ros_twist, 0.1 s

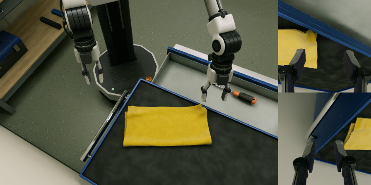R 633 -185 1119, 36 -7 -93, 19 98 0, 32. L 801 219 1040, 36 -11 -92, 27 96 -1, 62. Camera 1087 -117 1766, -47 9 -88, 28 96 -5

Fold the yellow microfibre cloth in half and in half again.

right_twist: {linear: {x: 0.000, y: 0.000, z: 0.000}, angular: {x: 0.00, y: 0.00, z: 0.00}}
right_gripper: {position: 0.032}
left_twist: {linear: {x: 0.023, y: -0.152, z: -0.005}, angular: {x: 0.01, y: -0.08, z: 0.05}}
left_gripper: {position: 0.062}
